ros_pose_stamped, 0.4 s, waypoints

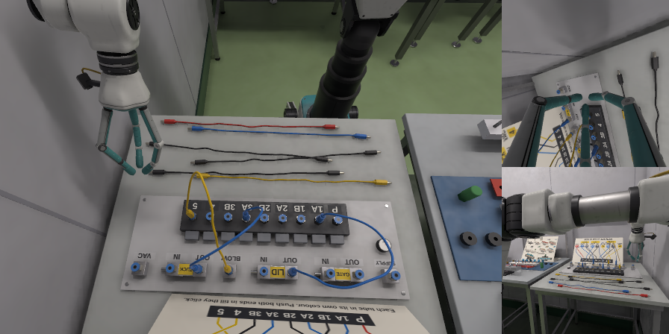R 509 -616 142, 47 -12 -87, -55 73 -40, 15, tips 0 -14 199, 12 7 199, -12 7 199. Base. Camera 762 -381 654, -43 0 -90, 3 100 -1
pose: {position: {x: 0.5086, y: -0.6164, z: 0.1423}, orientation: {x: -0.336, y: 0.908, z: -0.142, w: 0.208}}
gripper: {position: 0.0150}
thumb: {thumb_x: 0.0000, thumb_y: -0.0139, thumb_z: 0.1994}
index: {index_x: 0.0124, index_y: 0.0071, index_z: 0.1994}
middle: {middle_x: -0.0117, middle_y: 0.0069, middle_z: 0.1994}
base: {forward: 0.0000, left: 0.0000, turn_left: 0.000}

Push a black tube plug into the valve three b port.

pose: {position: {x: 0.4863, y: -0.6155, z: 0.1277}, orientation: {x: -0.448, y: 0.874, z: -0.160, w: 0.100}}
gripper: {position: 0.0153}
thumb: {thumb_x: 0.0000, thumb_y: -0.0140, thumb_z: 0.1993}
index: {index_x: 0.0121, index_y: 0.0076, index_z: 0.1995}
middle: {middle_x: -0.0120, middle_y: 0.0070, middle_z: 0.1996}
base: {forward: 0.0001, left: 0.0000, turn_left: 0.000}
